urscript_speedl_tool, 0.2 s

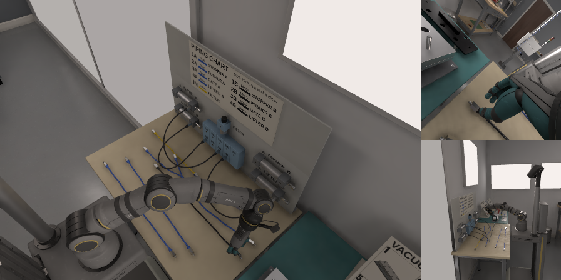R 104 999 369, 6 100 3, -75 6 -66, 20, tips 13 23 104, 18 55 105, 3 56 105. Base. Camera 1058, 0 75 66, 100 -1 0

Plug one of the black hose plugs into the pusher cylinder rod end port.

speedl(in_tool([0.002, 0.005, 0.029, 0.00, 0.00, 0.00]), a=5)
rq_move(192)
set_thumb([0.000, 0.000, 0.000])
set_index([0.000, 0.000, 0.000])
set_middle([0.000, 0.000, 0.000])
set_base([0.000, 0.000, 0.00])
